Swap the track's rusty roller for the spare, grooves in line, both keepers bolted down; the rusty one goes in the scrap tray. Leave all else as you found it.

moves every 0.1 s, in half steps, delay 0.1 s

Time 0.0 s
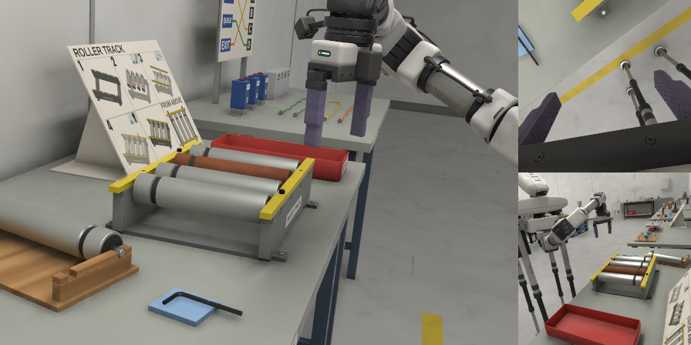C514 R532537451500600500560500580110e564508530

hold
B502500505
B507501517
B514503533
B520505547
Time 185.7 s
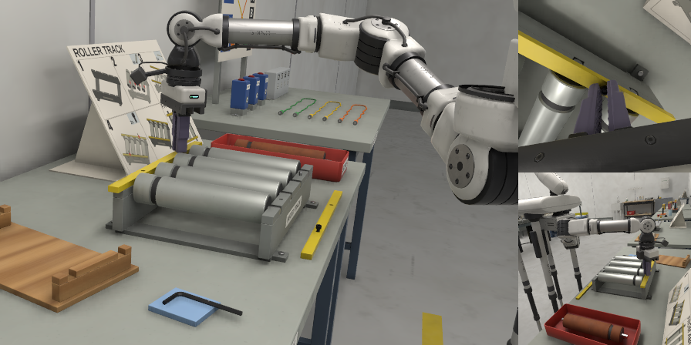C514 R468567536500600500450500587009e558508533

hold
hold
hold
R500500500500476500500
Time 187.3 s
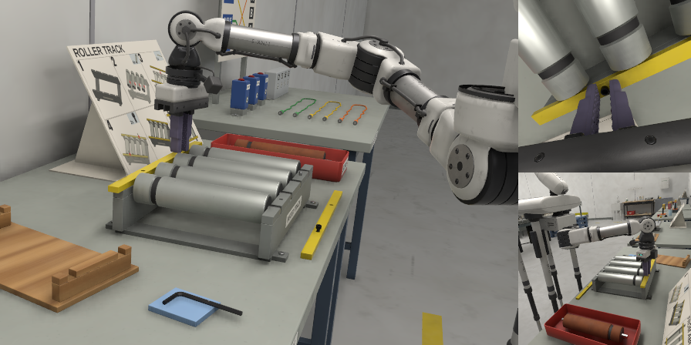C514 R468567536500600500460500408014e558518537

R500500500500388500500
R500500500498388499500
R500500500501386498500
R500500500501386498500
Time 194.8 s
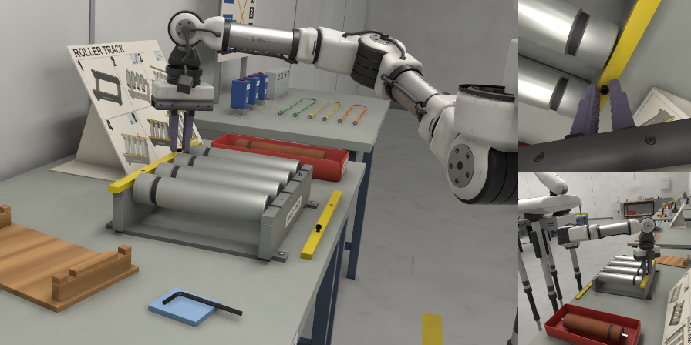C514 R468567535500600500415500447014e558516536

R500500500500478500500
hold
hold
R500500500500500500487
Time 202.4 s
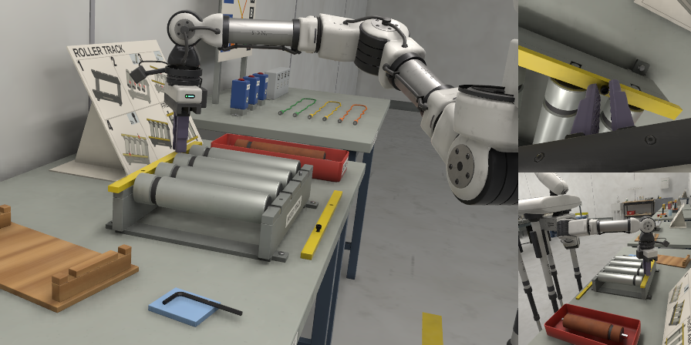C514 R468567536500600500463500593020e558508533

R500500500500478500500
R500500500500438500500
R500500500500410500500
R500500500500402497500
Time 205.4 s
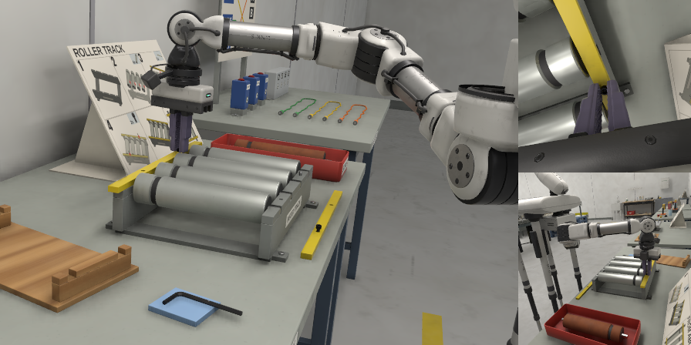C514 R468567536500600500412500547009e558513535

R500500500500570500500
R500498500499560502500
R500498500499554502500
R500498500500546500500
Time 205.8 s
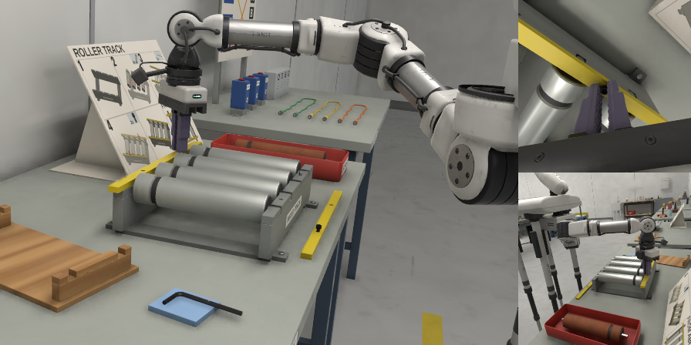C514 R468567536500600500446500584009e558510534

R500498500500532500500
R500498500500516500500
hold
hold
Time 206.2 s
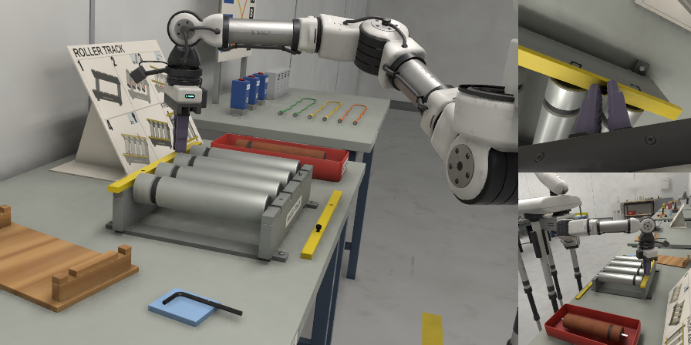C514 R468567536500600500464500593009e558508533

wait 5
R500496500500500500514
R500496500500500500505
hold
hold
R500498500
hold
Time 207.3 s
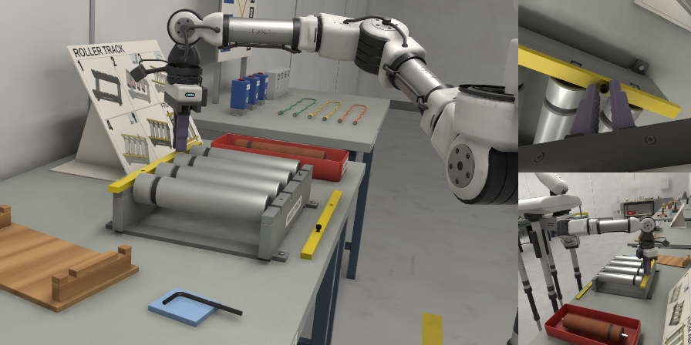C514 R468566536500600500464500593014e558508533

R500502500500478500500
R500502500500438500500
R500500500501410498500
R500500500501400498500
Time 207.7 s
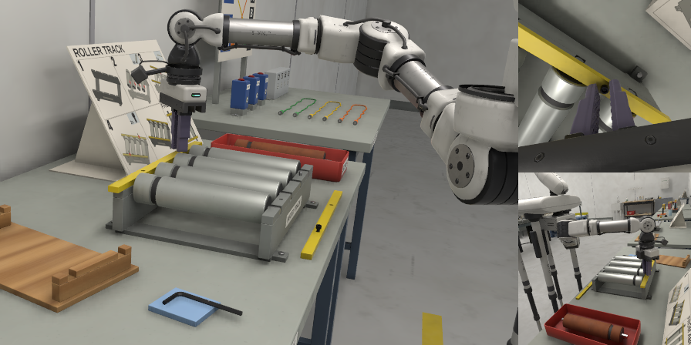C514 R468567536500600500438500578014e558509534

R500500500500400500500
R502502501500400500500
R500502500501400498500
R500500500501400498500
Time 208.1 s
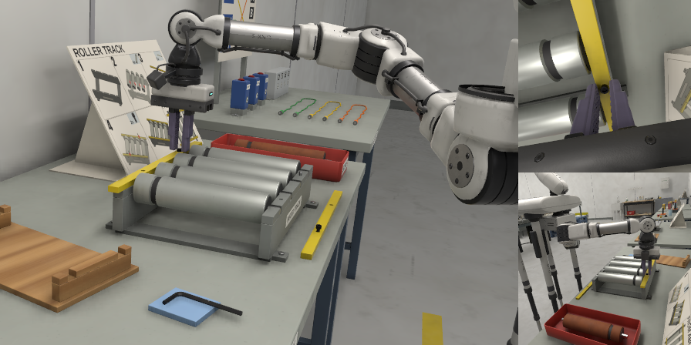C514 R468567536500600500401500516014e558513535

R498498499500400500500
R500500500500400500500
R500502500501422498500
R500500500501462498500e497512503
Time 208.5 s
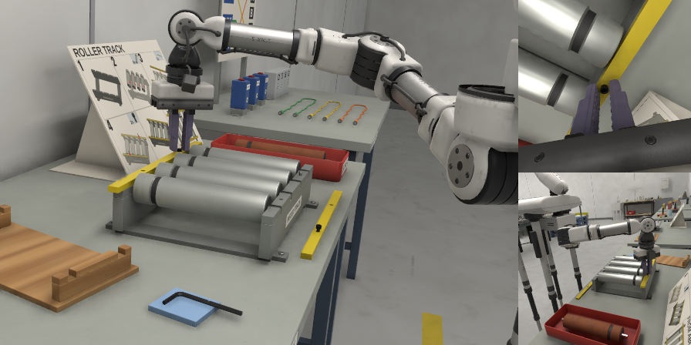C514 R468567536500600500415500447014e558516536

R500500500500490500500
hold
hold
hold
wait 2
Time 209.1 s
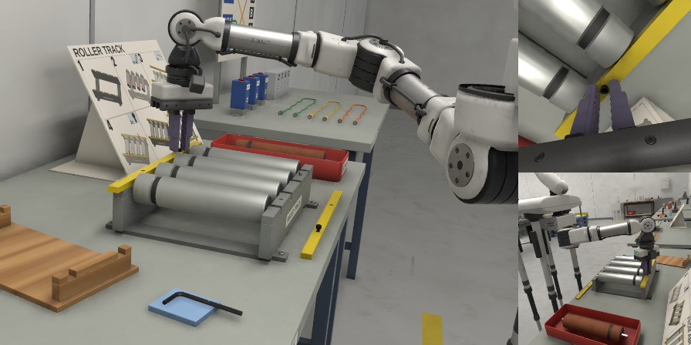C514 R468567536500600500421500439014e558518536

R500502500
hold
hold
hold
R500500500500500500486
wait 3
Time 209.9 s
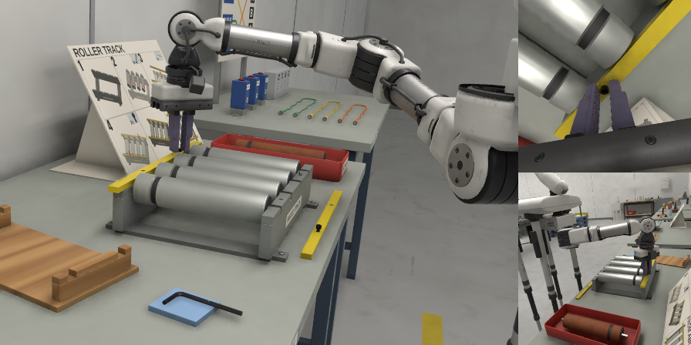C514 R468567536500600500421500439013e558518537

hold
hold
R500500500500524500500
R500500500500568500500
R500500500500602500500
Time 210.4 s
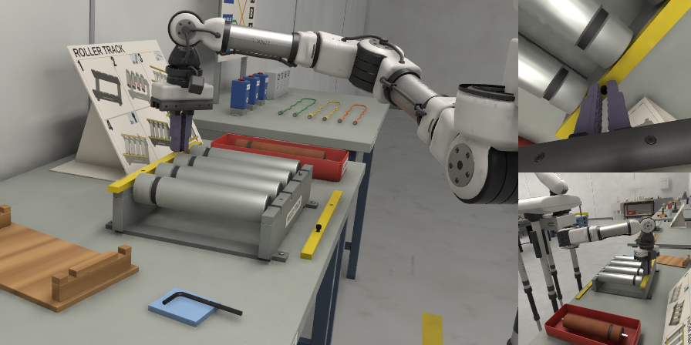C514 R468567536500600500417500444008e558518536

R500500500499614502500
R500500500499614502500
R500500500500614500500
R500500500500604500500
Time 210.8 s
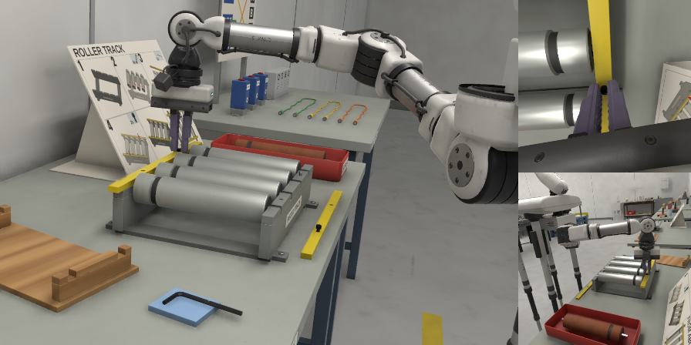C514 R468567536500600500402500519009e558514535

R500500500500586500500
R500498500499570502500
R500498500499560502500
R500498500500554500500
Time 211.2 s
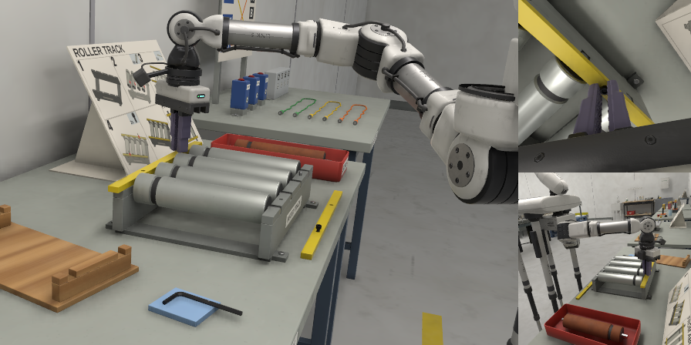C514 R468567536500600500433500575009e558511534

R500498500500546500500
R500498500500532500500
R500498500502516501500
hold
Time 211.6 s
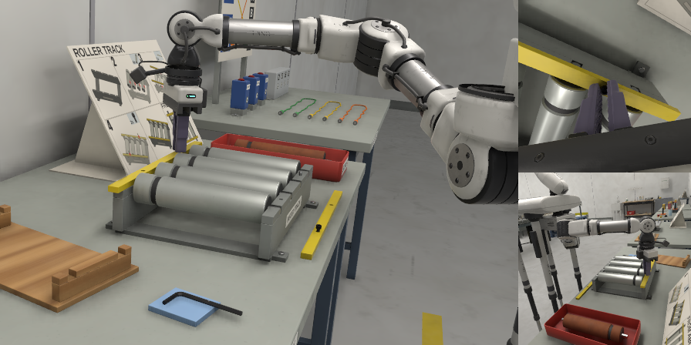C514 R468567536500600500461500592009e558509533

R500498500500500500500
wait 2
R500498500500500500515
R500498500500500500505
hold
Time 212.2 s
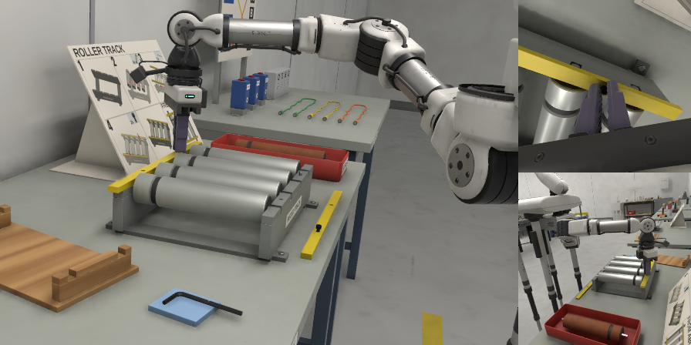C514 R468567536500600500464500593009e558508533

hold
R500502500500476500500
R500502500500438500500
R500500500501410498500
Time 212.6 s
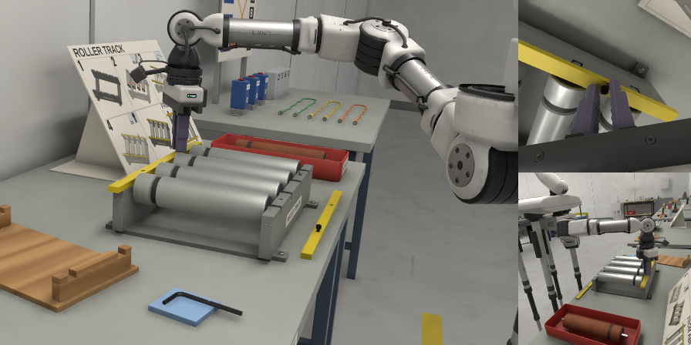C514 R468567536500600500452500588014e558509533

R500500500501402498500
R500500500501400498500
R500502500500400497500
R500500500498400499500
